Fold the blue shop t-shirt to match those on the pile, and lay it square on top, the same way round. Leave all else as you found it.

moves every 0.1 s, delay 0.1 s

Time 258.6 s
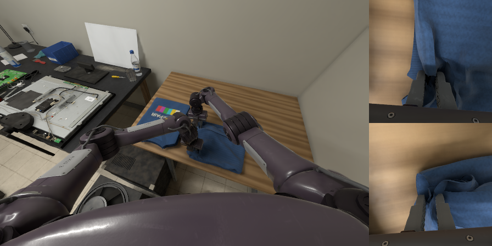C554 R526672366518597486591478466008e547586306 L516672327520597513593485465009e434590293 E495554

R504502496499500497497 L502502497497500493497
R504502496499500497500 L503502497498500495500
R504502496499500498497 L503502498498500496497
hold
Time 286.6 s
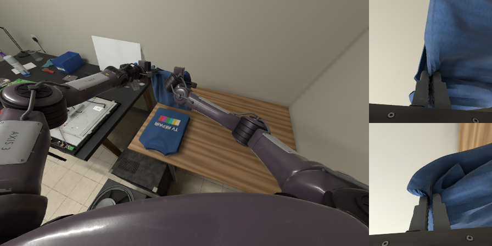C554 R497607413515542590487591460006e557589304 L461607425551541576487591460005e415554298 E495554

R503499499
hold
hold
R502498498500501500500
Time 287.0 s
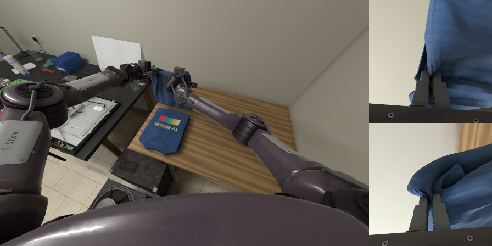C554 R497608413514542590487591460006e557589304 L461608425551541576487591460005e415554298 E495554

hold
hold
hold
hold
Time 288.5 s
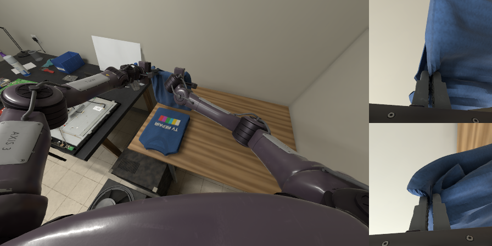C554 R498608412515542589487590459006e557590304 L461609424551541576487591460005e415554298 E495554

R501506494 L500505493
R501506494 L500505493
R501506493 L500506492
R500507492 L500507492
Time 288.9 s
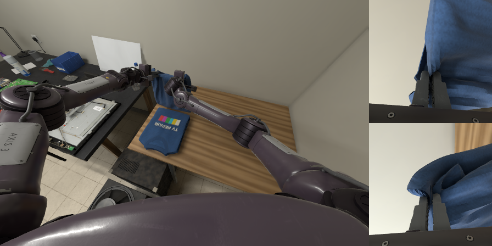C554 R497611410515542589487590460006e558591303 L461611422551541576487591460005e414555297 E495554

R500508492 L500508491e503503501
R499508491 L499508490e501503500
R499509490e500501500 L499508490
R498510489 L498510489
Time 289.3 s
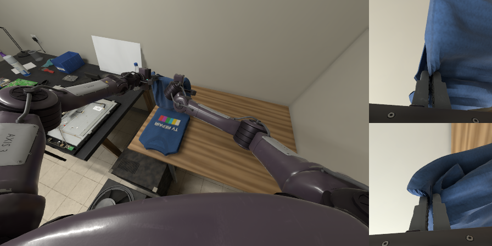C554 R497615407515542589487590459006e558592302 L460615419551541576487591460005e412554297 E495554

R498510489500500500500 L498511488
R497511487 L497511487500500501500
R497512486499500501500 L497512485
R497513485e493509493 L497512484499500501500
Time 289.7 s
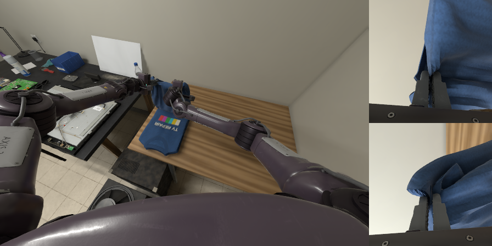C554 R495621403515543589487590459006e560593302 L459621415550542576486590459005e408556295 E495554

R497514483499501500500 L495513483
R495514481499501500500 L495514481499500500500e491509493
R495514480499500501500 L495515480499500500500e490511492
R494514480499500501500 L495514480499500501500
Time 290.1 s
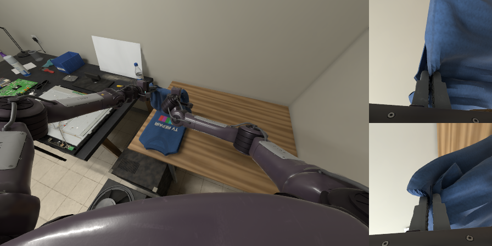C554 R493627397515544588486589457006e558596299 L457627408550543575486590458005e403557292 E495554

R495515479 L495514479
R495515479499500501500 L495516478499500501500
R495515479498500501500 L495515479
R495514480 L495514480499501500500
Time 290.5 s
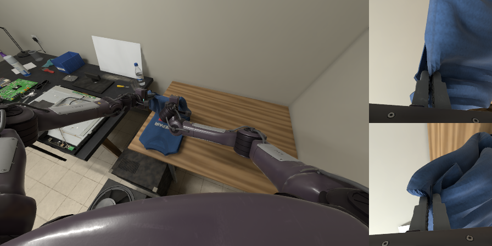C554 R490635387514546587485588455006e559598298 L454635399549545574485589456005e398559288 E495554

R495514481 L495514481
R496514481499500500500 L495514481499500501500e493510492
R497514482 L496514481e494510493
R497513482499500501500 L496512482499500501500e495507494
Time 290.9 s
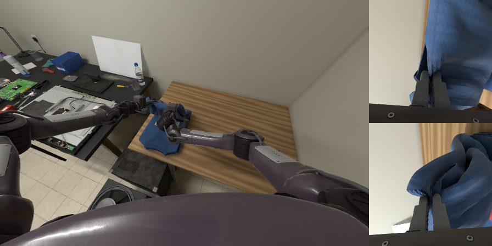C554 R487641379514548587486588454006e558600296 L451641391549546574485588455005e394562284 E495554

R497512483 L497512483
R497511484 L496512484
R497511485 L496511485
R497510486499500500500 L497510486499499500500
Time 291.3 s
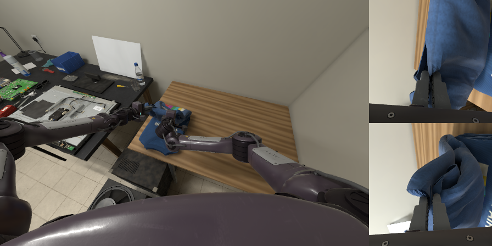C554 R486647373514549586485587453006e556601295 L449647384549548573485587454005e391564280 E495554

R497509488 L498508488
R498507489 L498507489500500501500
R500504493500500501500e496505494 L499504493
L501500497
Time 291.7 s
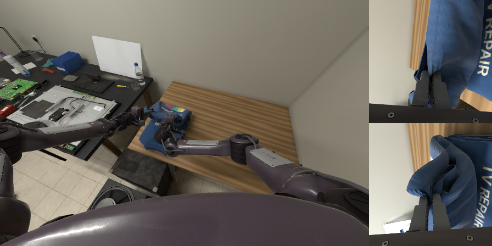C554 R484651368513550586485587452006e555603294 L447651379548548573485587453005e389565278 E495554

hold
hold
R501499498
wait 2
L503498499
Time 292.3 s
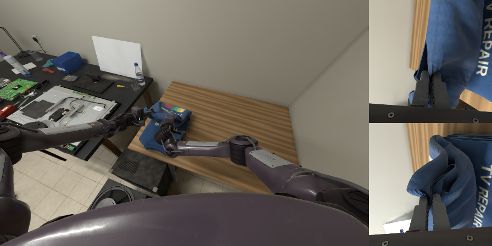C554 R484651368513550586485587452006e554604293 L448651379548548573485587453005e389566278 E495554

hold
hold
L501499499
hold
hold
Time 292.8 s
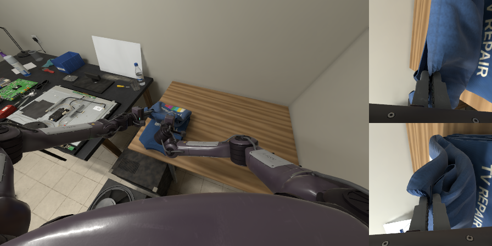C554 R484651368513550586485587452006e554603293 L448651379548548573485587453005e389566278 E495554

R500501495 L500502495
R499504490 L498504490
R497506487 L497506487500500500500
R496507486 L496508486499500500500e496508492
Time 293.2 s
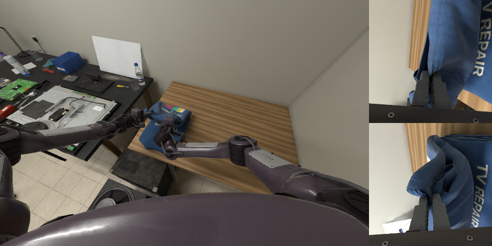C554 R483653365513550586485587452006e554604293 L447653377548548573485587453005e389566277 E495554

R497509485 L496510485
R497510484 L495510484
R496511484499500501500 L496511484
R496512484 L495513483
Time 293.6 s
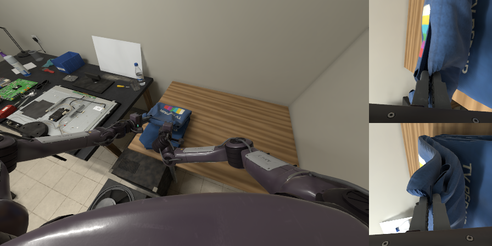C554 R481657359513550586485586452006e551605292 L445657371548549573485586452005e387569273 E495554

R496513483 L496514483499500501500
R496514482 L496514483
R497515483499499500500 L496515483
R497515484 L496515484499499500500
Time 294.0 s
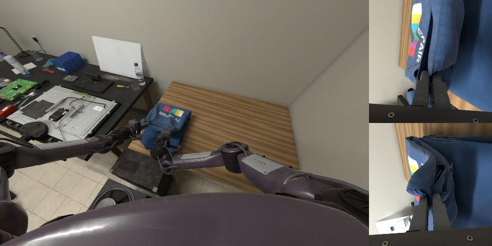C554 R479664353513551585485586451006e548607289 L443664364548550572484586451005e385571271 E495554

R497515485 L496515485
R497515486500500501500 L497516486
R497516487499500501500 L497515487
R497515488 L497514488500500501500e502512496
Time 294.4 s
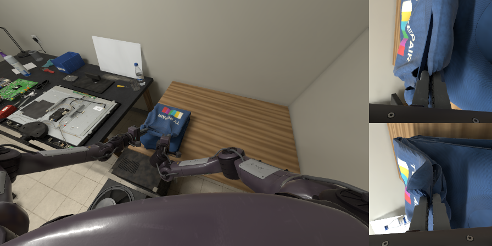C554 R477671347512551585485586450006e545610285 L441671358548551572485585450005e385574269 E495554

R499513489 L498514489e502511495
R499512490e493508485 L498513491
R499511492e493509484 L499510492499500500500
R499509493499500500500e495506488 L499508493
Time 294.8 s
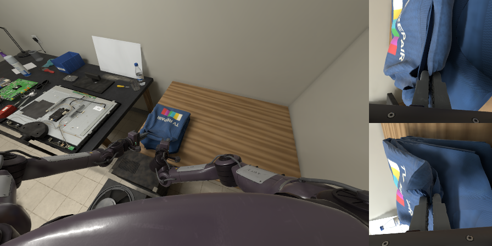C554 R476677343512552585485585450006e542613279 L440677354547551572485585450005e386579267 E495554

R500504496e497503494 L499505496
Re499501497 L501501498500500501500
hold
hold
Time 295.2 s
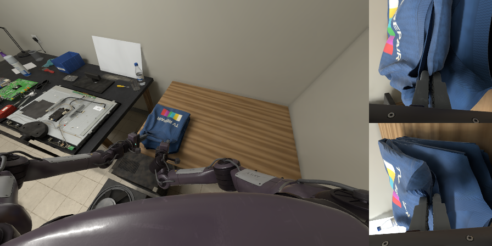C554 R476679342512553584485585449006e541615276 L439679353547552572485585449005e387580267 E495554

hold
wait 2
R500501498500499501500 L500502498500499500500
R500504497500498501500 L499504496
R500506496500498501500 L499506495501498501500
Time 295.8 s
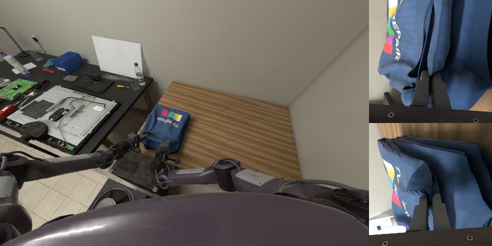C554 R475680342511552584485585449006e541615276 L439680353547552572485585449005e387580266 E495554

R500507496500498501500 L498506494501498501500
R500508496500498500500 L498507493500498500500
R500508497500498500500 L498507494500498500500
R500507497500498500500e499503493 L499507495500498500500
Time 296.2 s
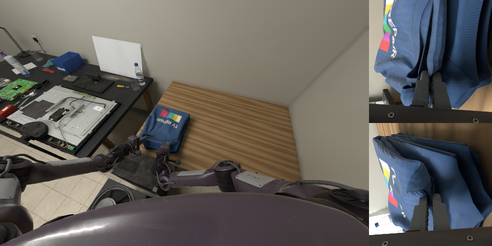C554 R475683341508552585486585449007e541616275 L438683351545551574487585449005e387582266 E495554

R501507497499498500500e499504492 L499507495499498501500
R501506498 L499505497
L500504498
hold
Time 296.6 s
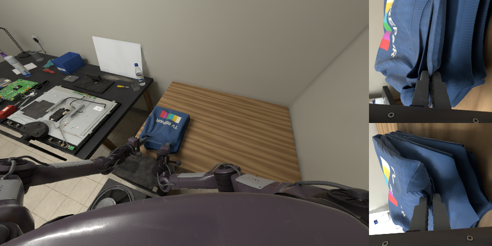C554 R474685341506551586487585450007e541617273 L437685350543551575488585449005e388584266 E495554

hold
R501499499499500500540 L500499499499500500540
R502495500499500500540 L500494499499500500540
R503490502499500500540 L501489501499500501540
R503486503499500500540 L502485503499500501540
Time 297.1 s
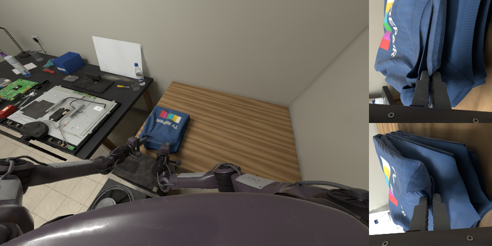C554 R475684341506551586487585450007e542617273 L437684350543551575488585449005e387583265 E495554

R503486503499500500540 L503485503500500500540
R503489502500500500532 L503489502500500500530
R502494501 L502494501
R500497499
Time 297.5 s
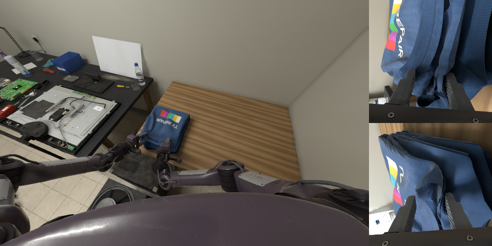C554 R476679342506552585487585449047e545616275 L438678351543551574488585449051e385580264 E495554

hold
hold
hold
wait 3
R500500496 L500500496
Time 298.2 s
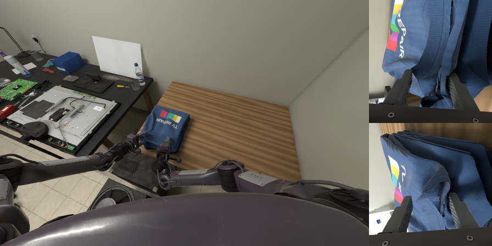C554 R475678342506552585487585449053e544616275 L438678351543552574488585448052e385580264 E495554

R498500492 L498500492
R497500487 L496501486
R496500484 L495501483
R495499483e493500498 L495499482
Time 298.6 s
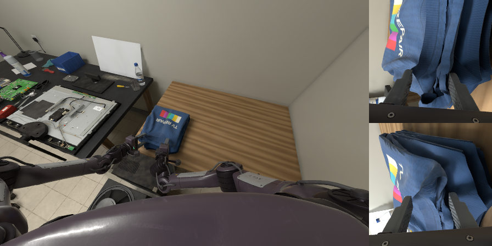C554 R474679338506552585487585449053e543616274 L436679347543551575488585449052e384579262 E495554

R494497483e493499499 L495497482
R495495484e493499499 L495496483
R496493485e494497502 L496493485
R497491487e494495506 L498490488
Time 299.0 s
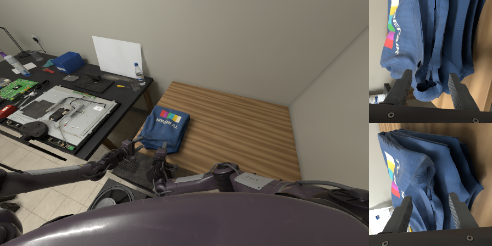C554 R472677331506552585487585449053e541616273 L434678340543552574488585448053e381577258 E495554

R498490490e495495507 L498489491
R499490494 L499490494
R500491496 L500491496
hold
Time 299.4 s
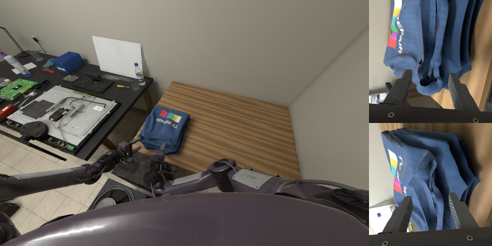C554 R470673328506552585487585449053e539614276 L433674337543552574488585448053e378574255 E495554

hold
hold
hold
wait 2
Re500495508
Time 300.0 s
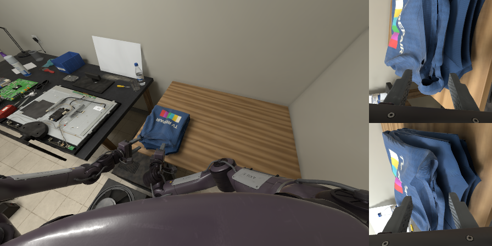C554 R470673328506552585487585449053e539614276 L433673337543552574488585448053e378573254 E495554

R501498499e500489518
Re501487521
R501499499e502487519
Re504488517 L501498499
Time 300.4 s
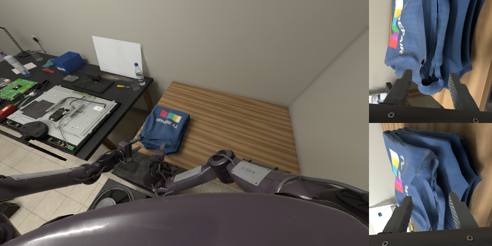C554 R470673328506552585487585449053e538610282 L433673337543552574488585448053e378573254 E495554

R502499499499500500484e505490514 L501498499500500500471
R502497500497500500500e510494511 L501498499
R502492502494500501500e515498507 L501498500
R502489504492500502500e518502504 L502497500
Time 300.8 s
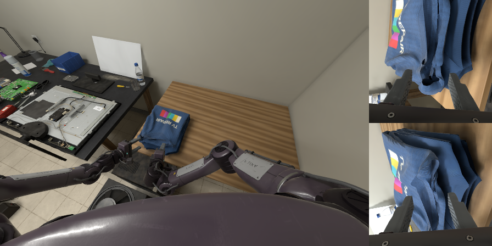C554 R470672328506554584487584447043e541605289 L433673337543552574488585448053e378573254 E495554

R502488506491500503500 L502497501
R502488506490500503500 L502497501
R502488507490500503500 L502497501501500501500
R503490507489500503500 L502498501
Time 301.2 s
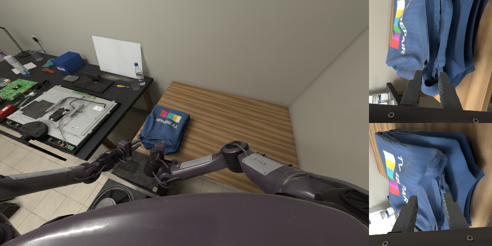C554 R471667331504566575484574435037e549607290 L433672337543552574488585448024e377572254 E495554

R503492508488500503500 L503498502
R503495508487500503500 L503498503e502499506
R504498509487500503500 L503499503
R504501510488500503500 L503500504
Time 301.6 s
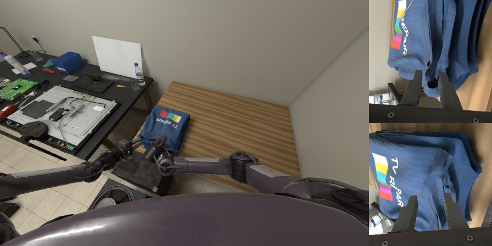C554 R471664335501580560481560422037e555614282 L434671339542551575487585449024e378572255 E495554

R504503511488500504500 L504501505
R504505511487500504500 L504502506
R504506509487500503500 L504502506500500501500
R503507507489500503500 L505502506
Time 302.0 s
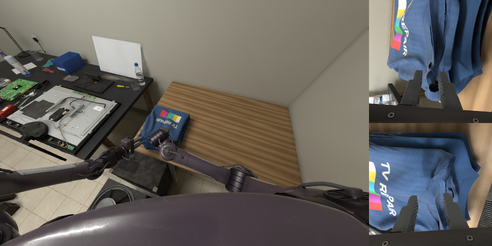C554 R472666339497589546479544413037e552620270 L435672341542551575487585449024e379573257 E495554

R503507505491500503500 L505502506
R503508503493500502500 L504503506
R502509501 L505503506
R501509501499500501500 L505503505
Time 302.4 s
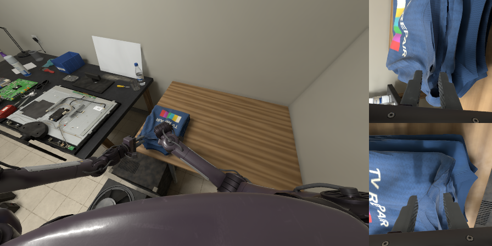C554 R474671342494595531478529407037e545621265 L437674345542552575486585449024e380575259 E495554

R502510500499500501500 L504503505
R502509500 L504503505
R501508500499500500500e498499503 L503503504
R501505499 L502502502
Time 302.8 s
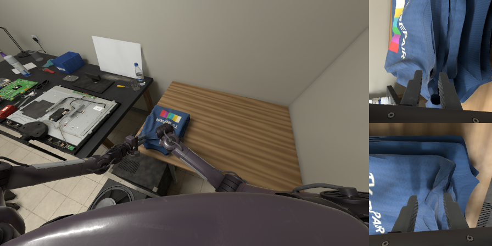C554 R474675342493595530477528407037e543621263 L438676347542552575486585449024e382577262 E495554

hold
hold
L501498499
R501499499500500500497 L501498499500500500497
L501499500
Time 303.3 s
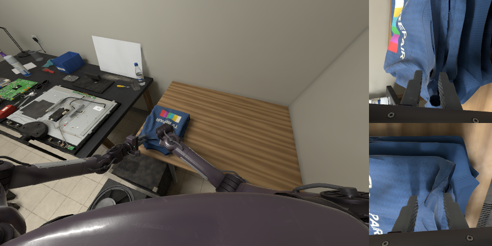C554 R474676342493595530477527406037e543621264 L438676348542552575486585449024e383577262 E495554

hold
hold
L501499499501500500497
R501499499500500500497
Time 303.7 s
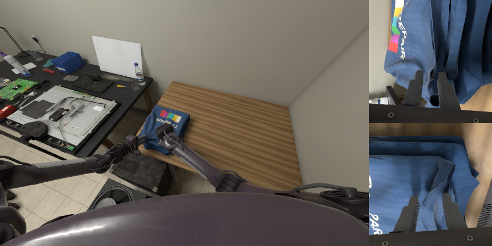C554 R474676342493595529478527406034e543621264 L438676348542552574487585449021e383577262 E495554

L501499499500500501497
R501499499500500500497
L501499499500500500497
R501499499500500500497
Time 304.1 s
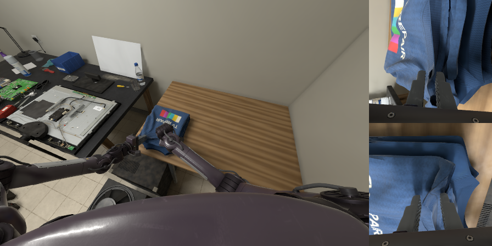C554 R474676342493595529478527406028e543620264 L438676348542552575486585449015e383578262 E495554

L501499499500500500497
R501499499500500501497
L501498499500500500497
R501500499501500500497
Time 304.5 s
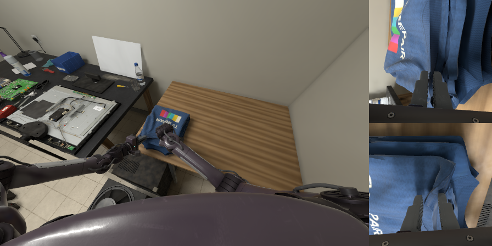C554 R474676342493595529477527406022e543621264 L438676348542552575486585449007e383578262 E495554

L501499499
R502499499500500500497
hold
R501499499500500500497
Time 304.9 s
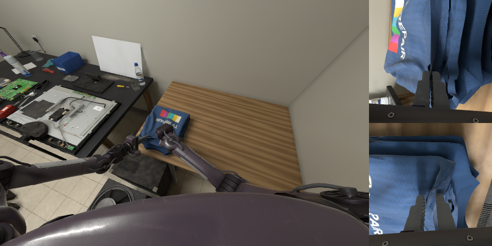C554 R474676343493595530478528407016e543621264 L438676348542552575486585449002e383577262 E495554

hold
R501499499500500500497
hold
R501499499500500500497
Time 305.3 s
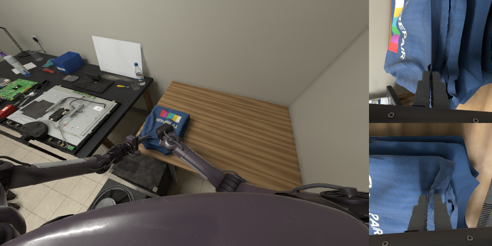C554 R474676342493595530478527406009e543621264 L438676348542552575486585449002e383577262 E495554

hold
R501499499500500500497
hold
hold
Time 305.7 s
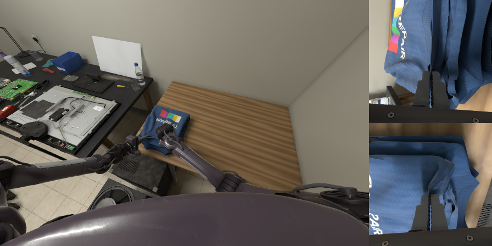C554 R474676342493595529478527406002e543621264 L438676348542552575486585449002e383578262 E495554

R501500499500500500506
hold
R501499499
hold
hold
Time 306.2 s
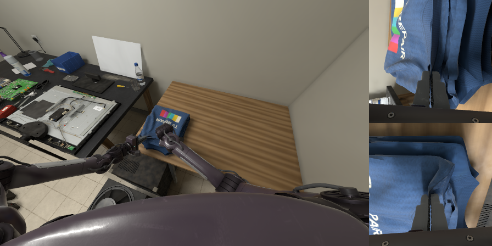C554 R474676342493595529478527406002e543620264 L438676348542552575486585449002e383578262 E495554

R501499499500501501506
hold
R501499499500500500500
hold
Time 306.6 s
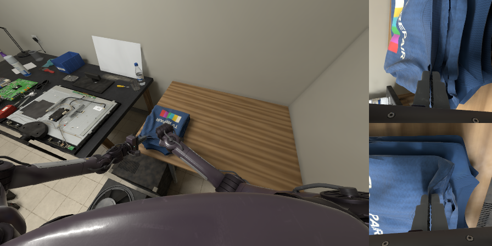C554 R473676342493595529477527406003e543621264 L438676348542552575486585449002e383577262 E495554

hold
R501499497503500500500
R500499495506500499500 L500499498
R500499493507500498500 L500499497
R500498492508500498500 L500500496
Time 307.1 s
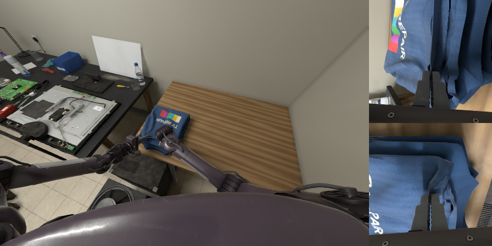C554 R473676341494594533477531408003e545621264 L438676348542552575486585449002e383577262 E495554

R500499491509500498500 L501501496
R499499491510500498500 L500501496
R499499491510500498500 L500501496
R499499490510500497500 L500502495
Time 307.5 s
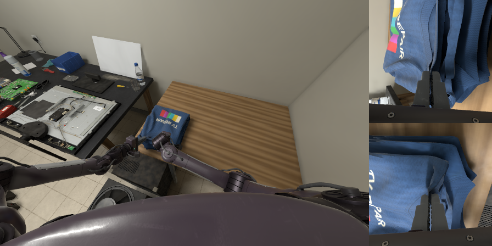C554 R473676338497589546479544413003e551621267 L438676347542552575486585449002e383578261 E495554

R499500490511500497500 L500503495
R499501490511500498500 L500503495
R500503491510500498500 L500503495
R500505491509500498500e492496506 L500503494
